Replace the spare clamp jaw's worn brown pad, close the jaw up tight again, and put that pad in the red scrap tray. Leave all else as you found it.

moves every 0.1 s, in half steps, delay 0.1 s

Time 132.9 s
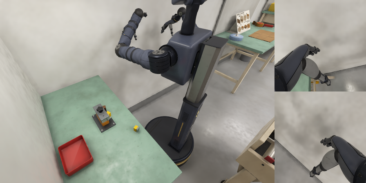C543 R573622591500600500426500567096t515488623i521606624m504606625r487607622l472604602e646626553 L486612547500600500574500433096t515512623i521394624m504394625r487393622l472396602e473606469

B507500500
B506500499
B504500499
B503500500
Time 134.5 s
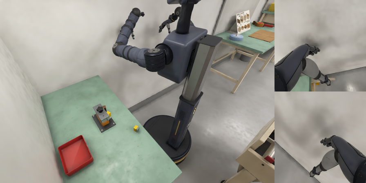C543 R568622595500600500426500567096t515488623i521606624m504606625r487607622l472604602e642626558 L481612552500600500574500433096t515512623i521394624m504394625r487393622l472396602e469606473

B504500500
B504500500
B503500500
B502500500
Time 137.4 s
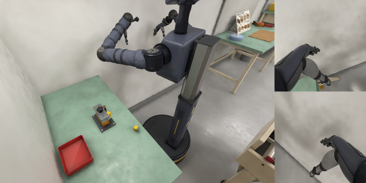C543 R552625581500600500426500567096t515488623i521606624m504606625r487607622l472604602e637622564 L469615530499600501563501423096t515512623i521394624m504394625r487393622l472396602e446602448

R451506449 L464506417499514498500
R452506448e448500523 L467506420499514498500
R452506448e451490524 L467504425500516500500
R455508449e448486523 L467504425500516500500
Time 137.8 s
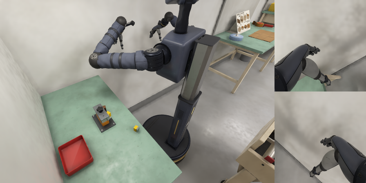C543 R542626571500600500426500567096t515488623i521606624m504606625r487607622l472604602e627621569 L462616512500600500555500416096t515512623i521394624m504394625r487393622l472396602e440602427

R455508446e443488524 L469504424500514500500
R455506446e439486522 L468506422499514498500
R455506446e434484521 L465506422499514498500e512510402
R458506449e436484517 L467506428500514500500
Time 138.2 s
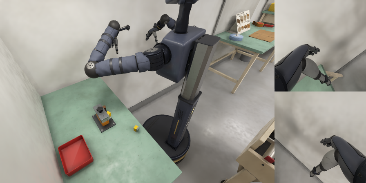C543 R533628561500600500426500567096t515488623i521606624m504606625r487607622l472604602e615618574 L456617498500600501546501411096t515512623i521394624m504394625r487393622l472396602e440604406

R474504467 L480504455
hold
L501500502
hold
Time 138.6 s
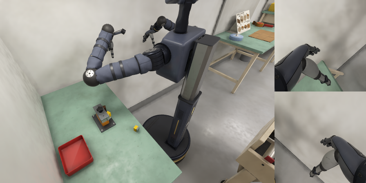C543 R526628552500600500426500567096t515488623i521606624m504606625r487607622l472604602e605616576 L450618486500600501539501408096t515512623i521394624m504394625r487393622l472396602e442605393

hold
hold
R498500497 L498502497
R499500498 L499502498
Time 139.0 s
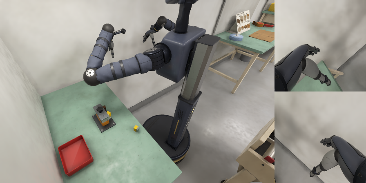C543 R526629553500600500426500567096t515488623i521606624m504606625r487607622l472604602e605616576 L450618486500600501539501408096t515512623i521394624m504394625r487393622l472396602e442605393

hold
hold
B500500502
B500500507
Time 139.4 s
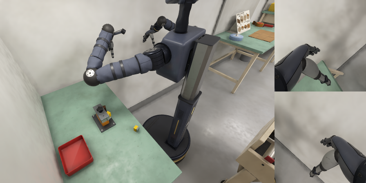C543 R526629553500600500426500567096t515488623i521606624m504606625r487607622l472604602e605616576 L450618486500600501539501408096t515512623i521394624m504394625r487393622l472396602e442605393

B500500515
B500500523
R499500498 L498500497 B500500531
B500500538
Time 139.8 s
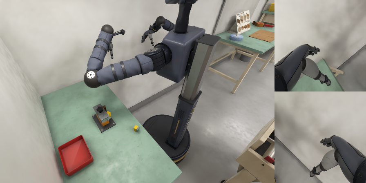C543 R523629551500600500424500565096t515488623i521606624m504606625r487607622l472604602e600616578 L449618483500600500542500409096t515512623i521394624m504394625r487393622l472396602e444605388

R498500497 B500500545
B500500551
L500500497 B500500557
R500498500 B500500563
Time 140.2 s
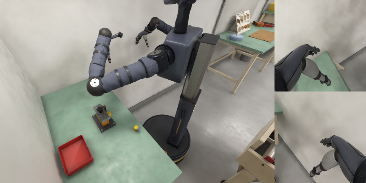C543 R508629543500600500416500554096t515488623i521606624m504606625r487607622l472604602e582617580 L445618465500600501554500416096t515512623i521394624m504394625r487393622l472396602e453605371

B500500568
B500500573
R499500498 B500500576
B500500579
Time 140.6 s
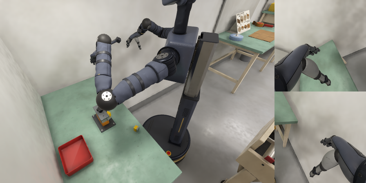C543 R492629531500600500408500539096t515488623i521606624m504606625r487607622l472604602e555616579 L443618443500600501568501427096t515512623i521394624m504394625r487393622l472396602e470605349

B500500582
B500500584
B500500585
L502498499 B500500585
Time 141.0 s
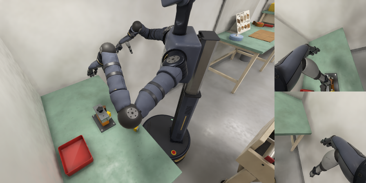C543 R472629506500600500401500513096t515488623i521606624m504606625r487607622l472604602e522617571 L448618408500600501585500447096t515512623i521394624m504394625r487393622l472396602e496605327

B500500585
B500500583
B500500581
B500500579
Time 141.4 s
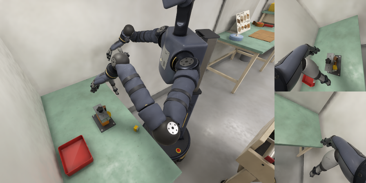C543 R459629479500600500401500488096t515488623i521606624m504606625r487607622l472604602e492616555 L461618378500600500595501470096t515512623i521394624m504394625r487393622l472396602e527605312

B500500576
B500500571
B500500566
B500500561
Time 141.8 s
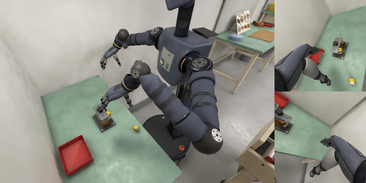C543 R455629456500600500405500468096t515488623i521606624m504606625r487607622l472604602e469616534 L476618357499600500599501490096t515512623i521394624m504394625r487393622l472396602e558605305

L500500503 B500500555
B500500549
R500500503 B500500542
L498500501 B500500535
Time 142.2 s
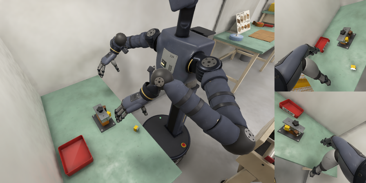C543 R454629435500600500412500452096t515488623i521606624m504606625r487607622l472604602e456616516 L493618342499600500600501508096t515512623i521394624m504394625r487393622l472396602e582605305

B500500527
B500500520
R500500503 B500500512
L498500501
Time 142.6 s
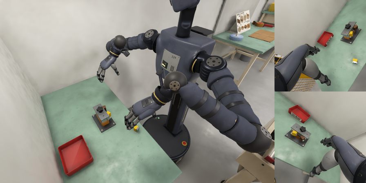C543 R456629424500600500418500443096t515488623i521606624m504606625r487607622l472604602e450616506 L504618335499600500598501518096t515512623i521394624m504394625r487393622l472396602e593605306

hold
hold
hold
hold
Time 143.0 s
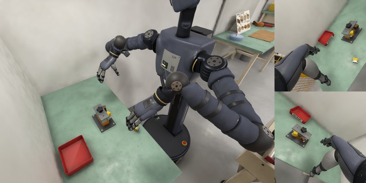C543 R456629423500600500418500442096t515488623i521606624m504606625r487607622l472604602e450616505 L505618334499600500598501519096t515512623i521394624m504394625r487393622l472396602e594605307

hold
Rr500498500
Ri501500500m501500500r500475500l501490505
Ri502500500m502500500r501445484l504460505
Rr502441459l507438484
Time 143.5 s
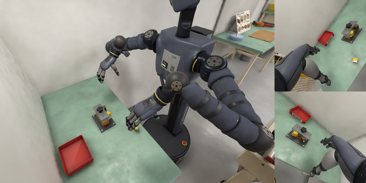C543 R456629423500600500418500442096t515488623i522605624m504606625r487591622l472599605e450616505 L505618334499600500598501519096t515512623i521394624m504394625r487393622l472396602e594605307

Ri502500500r502461446l506448457
Rr502486465l503475456
Rr501498487l500497472
Rr500500498l500500493
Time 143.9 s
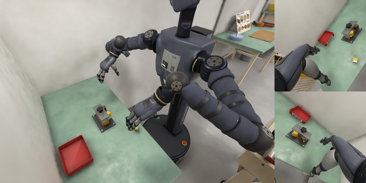C543 R456629423500600500418500442096t515488623i524605624m506606625r490540570l479538566e450616505 L505618334499600500598501519096t515512623i521394624m504394625r487393622l472396602e594605307

R499500496500504500500t500505501i500492501m500495500r500501496l500501496
R494504482500516500500t500512501i500485501m500488500e489494471
R489510468500530500500i500486500m500488500e482488449
R489512461500536500500t500513500i500489500m500488500r500500499e481486437
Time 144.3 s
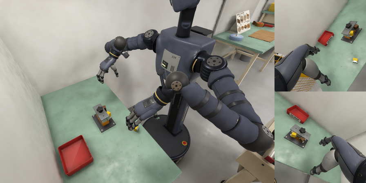C543 R455629421500600500414500449085t515496624i524594626m506598625r490540567l478539560e449616502 L505618334499600500598501519096t515512623i521394624m504394625r487393622l472396602e594605307

R490512460500538500500t500511500i500495500m500488500e483482436
R490512460500538500500t500507500i500495500m500495500e482462441
R490512460500538500500t500505500m500495500e480442445
R490510460500536500500t500505500m500499500r500500499e484434445
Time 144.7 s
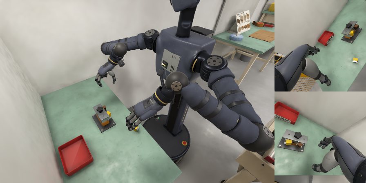C543 R453632413500600500404500472064t515507624i524586625m506586625r490540566l478539560e445611489 L505618334499600500598500519096t515512623i521394624m504394625r487393622l472396602e594605307

R489510458500536500500t500510500i500496500m500496499r500500497l501500498e490438443
R488510459500538500500t499500500i500500501m500499500r500500499l501500500e495444442
R486512461500538500500t500497500i500501500r500500501e499450441
R487510462500536500500t500495500e502458442
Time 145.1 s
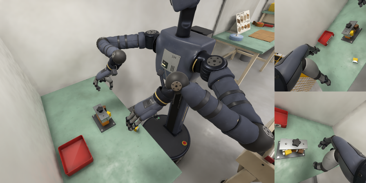C543 R450635403500600500400500503056t515513624i524583626m506584625r490540565l479539559e442598477 L505618334500600500598500519096t515512623i521394624m504394625r487393622l472396602e594605307

R487508462498536501500e506464441 Le502502499
R487510462498538501500e511468440
R488510459500538500500e512476439
R489510461500536500500e515480439
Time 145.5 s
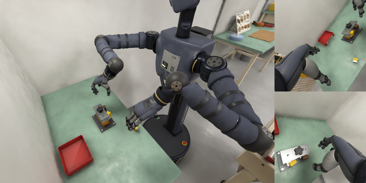C543 R447637395500600500405500530060t515509624i524585625m506585625r490540566l479539560e444590465 L505618334499600500598501519096t515512623i521394624m504394625r487393622l472396602e594605306

R489510461500536500500e517480443
R489512461500536500500e520486443
R489510461500536500500e522488442
R489510461500538500500e525488442
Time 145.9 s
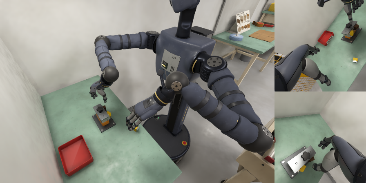C543 R445639387500600500416500555060t515509624i524585625m506585625r490540566l479539560e447586452 L505618334499600500598501519096t515512623i521394624m504394625r487393622l472396602e594605307

R491514464498536501500e527486446
R496520478498530501500e520492460
R500524493500526500500e514494475
R500528500500524500500e511494482
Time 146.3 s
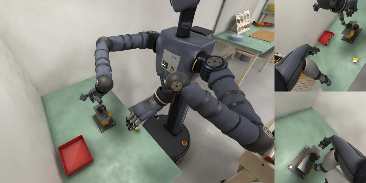C543 R443643381500600500433500574060t515509624i524585625m506585625r490540566l479539560e452584441 L505618334499600500598501519096t515512623i521394624m504394625r487393622l472396602e594605307

R500526503500520500500e509496486
R500514500500512500500
hold
hold
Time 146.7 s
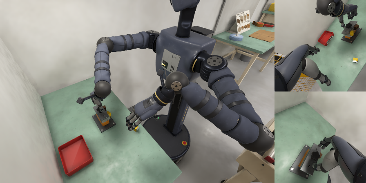C543 R443647381500600500442500582060t515509624i524585625m506585625r490540566l479539560e454583437 L505618334499600500598500519096t515512623i521394624m504394625r487393622l472396602e595604307

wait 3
R498500501
hold
hold
R501502502
R501512502e502498499
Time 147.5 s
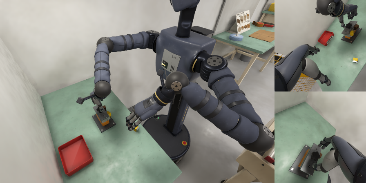C543 R443647381500600500442500581060t515509624i524585625m506585625r490540566l479539560e454583438 L505618334499600500598501519096t515512623i521394624m504394625r487393622l472396602e595604307

R500520500
R499522498e504498495
R500522500
R501522502
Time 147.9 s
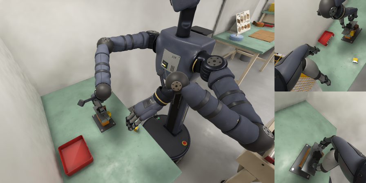C543 R443651381500600500442500581060t515509624i524585625m506585625r490540566l479539560e455583437 L505618334499600500598501519096t515512623i521394624m504394625r487393622l472396602e594605307

R501522502e502506499
R500512500
R500502500
hold
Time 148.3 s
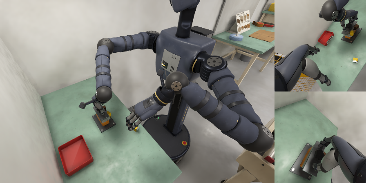C543 R443655381500600500442500581060t515509624i524585625m506585625r490540566l479539560e455584436 L505618334499600500598500519096t515512623i521394624m504394625r487393622l472396602e594605307

hold
Rt500505500i500495500m501496500
Rt500506500m501495500
Ri500495500m500495500
Rt500504500i500495500m500495500
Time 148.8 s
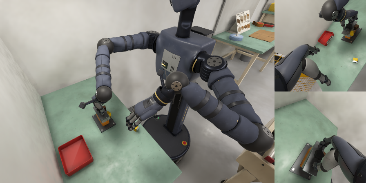C543 R443655381500600500442500581052t515514624i524580625m507581625r490540566l479539560e455584436 L505618334499600500598501519096t515512623i521394624m504394625r487393622l472396602e594605307

Rt500504500i500495500m500495500
Ri500495500m500495500
Rt500504500i500495500m500495500
Rt500504500i500495500m500495500
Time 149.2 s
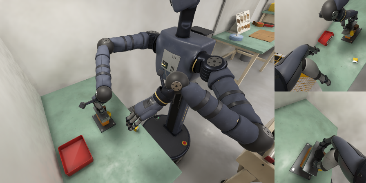C543 R443655381500600500442500581042t515518624i524575625m506575625r490540566l479539560e455584436 L505618334499600500598501519096t515512623i521394624m504394625r487393622l472396602e594605307

Rt500504500i500495500m500495500
Rt500504500i500495500m500499500
Rt500504500i500495500
Rt500504500i500495500
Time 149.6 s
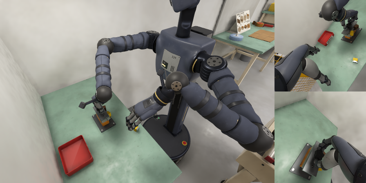C543 R443655381500600500442500582033t515522624i524569625m506572626r490540566l479539560e455584436 L505618334499600500598501519096t515512623i521394624m504394625r487393622l472396602e594605307

Rt500504500i499500500
Rt500504500i500501500
Rt500504500
Rt500506499i500495499m500496499r500500499
Rt501518495i498487497m499489497r500500497l500500498
